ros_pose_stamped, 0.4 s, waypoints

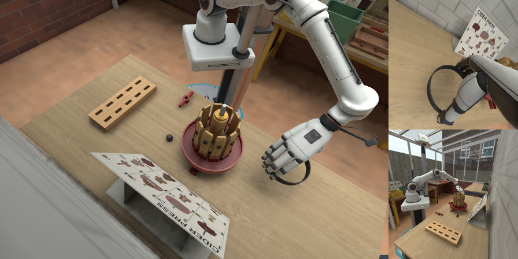R -86 719 98, -2 -4 -100, 93 37 -3, 136, tips 22 -21 171, 30 159 171, 6 157 173, -18 153 171, -40 149 144. Base. Camera 383 941 783, -18 -51 -84, -98 20 8
pose: {position: {x: -0.0859, y: 0.7186, z: 0.0977}, orientation: {x: 0.563, y: 0.826, z: -0.020, w: 0.004}}
gripper: {position: 0.1363}
thumb: {thumb_x: 0.0218, thumb_y: -0.0214, thumb_z: 0.1712}
index: {index_x: 0.0299, index_y: 0.1585, index_z: 0.1710}
middle: {middle_x: 0.0056, middle_y: 0.1569, middle_z: 0.1735}
ring: {ring_x: -0.0182, ring_y: 0.1526, ring_z: 0.1714}
little: {little_x: -0.0398, little_y: 0.1494, little_z: 0.1441}
base: {forward: 0.0000, left: 0.0000, turn_left: 0.000}

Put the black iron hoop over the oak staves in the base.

pose: {position: {x: -0.0295, y: 0.7098, z: 0.1834}, orientation: {x: 0.538, y: 0.841, z: -0.061, w: 0.019}}
thumb: {thumb_x: 0.0205, thumb_y: -0.0129, thumb_z: 0.1729}
index: {index_x: 0.0291, index_y: 0.1472, index_z: 0.1748}
middle: {middle_x: 0.0058, middle_y: 0.1493, middle_z: 0.1745}
ring: {ring_x: -0.0182, ring_y: 0.1528, ring_z: 0.1714}
little: {little_x: -0.0398, little_y: 0.1496, little_z: 0.1439}
base: {forward: -0.0001, left: 0.0000, turn_left: 0.000}
